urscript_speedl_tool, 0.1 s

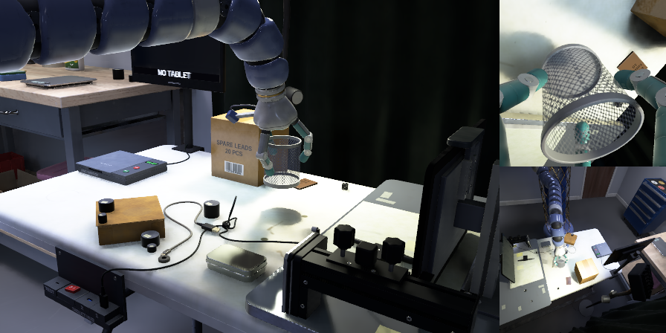R 76 296 981, 19 95 26, 58 -33 75, 75, tips 0 -48 147, 38 22 146, -39 21 146. Camera 392, 0 31 95, 100 -2 0

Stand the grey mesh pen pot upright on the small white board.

speedl(in_tool([0.000, 0.000, 0.000, 0.00, 0.00, 0.00]), a=5)
rq_move(147)
set_thumb([0.000, 0.000, 0.000])
set_index([0.000, 0.000, 0.000])
set_middle([0.000, 0.000, 0.000])
